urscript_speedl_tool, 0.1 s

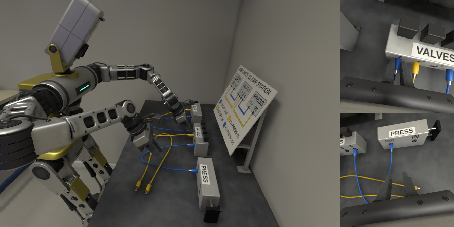R -21 436 529, 56 83 4, 6 0 -100, 28. L 138 533 859, 56 83 -3, -5 0 -100, 14. Base. Camera 581, 2 45 89, 100 -5 0

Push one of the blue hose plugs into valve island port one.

speedl(in_tool([-0.014, -0.008, 0.010, -0.25, 0.00, 0.36]), a=5) # right
rq_move(191) # right
speedl(in_tool([-0.002, -0.001, -0.043, 0.00, 0.00, 0.00]), a=5) # left
rq_move(194) # left
set_base([0.000, 0.000, 0.00])
